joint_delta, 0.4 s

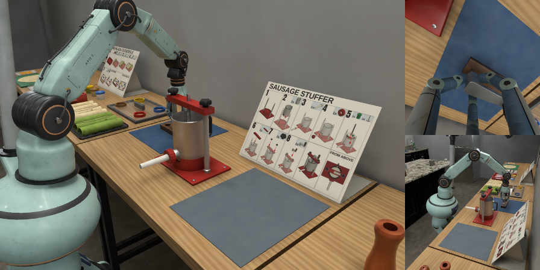R joints -18 36 85 -3 51 -70, 528 170 86, 0 0 -100, 1 100 0, 21, tips 0 -19 146, 17 10 146, -15 9 146. Torso joints 277. Base. Camera -196 -913 566, 57 72 -40, 78 -62 -3

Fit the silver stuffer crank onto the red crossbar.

R502480502503514572485t500521489i474484482m524486484 B500500500
